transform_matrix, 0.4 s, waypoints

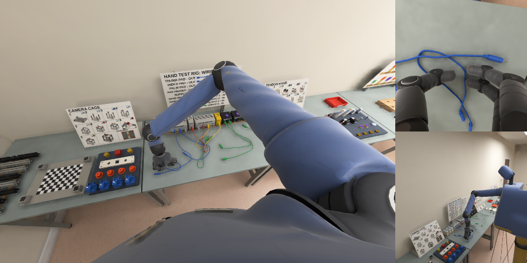R 536 119 14, 0 0 -100, -5 100 0, 20, tips 0 -22 158, 15 20 160, -15 20 160. Base. Head -12 52. Camera 131 -18 880, 60 -13 -79, -21 -98 0
matrix: -0.999 -0.053 0.002 0.536 -0.053 0.999 0.003 0.119 -0.002 0.003 -1.000 0.014; gripper: 0.020; thumb: 0.000 -0.022 0.158; index: 0.015 0.020 0.160; middle: -0.015 0.020 0.160
base: 0.000 0.000 0.000
head: -0.208 0.907

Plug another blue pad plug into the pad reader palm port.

matrix: -0.998 -0.057 0.002 0.561 -0.057 0.998 0.004 0.131 -0.002 0.004 -1.000 0.042; gripper: 0.018; thumb: 0.000 -0.022 0.159; middle: -0.015 0.019 0.160
